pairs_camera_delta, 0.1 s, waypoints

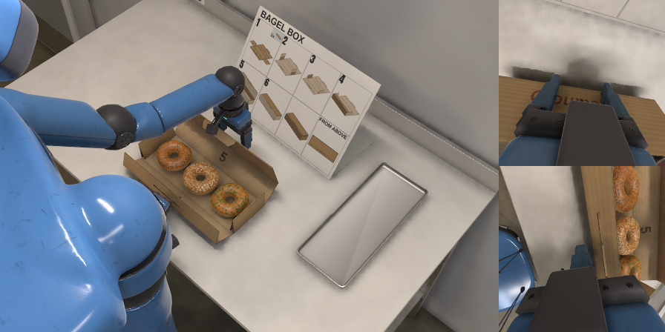R -224 114 1560, 13 -1 99, 57 -82 -9, 0. L -41 -79 1641, 3 55 83, 73 56 -40, 80. Base. Camera 1356, 0 -59 -81

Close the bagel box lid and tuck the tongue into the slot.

R: position x=+1 y=+0 z=+5 rotation rx=+0.0 ry=+0.0 rz=+0.2 | L: position x=+0 y=+0 z=+0 | base forward=+0 left=+0 turn_left=+0.0
